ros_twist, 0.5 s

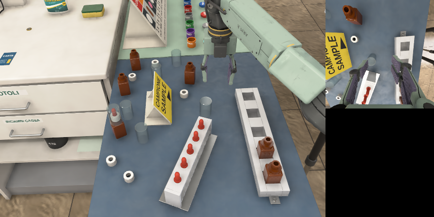R 574 -51 137, -1 0 -100, -99 10 1, 60. Base. Camera 697 639 715, 5 -70 -71, -100 1 -8

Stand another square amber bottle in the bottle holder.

twist: {linear: {x: 0.100, y: -0.195, z: -0.004}, angular: {x: 0.01, y: 0.00, z: -0.07}}
gripper: {position: 0.060}
cmd_vel: {linear: {x: 0.000, y: 0.000}, angular: {z: 0.000}}
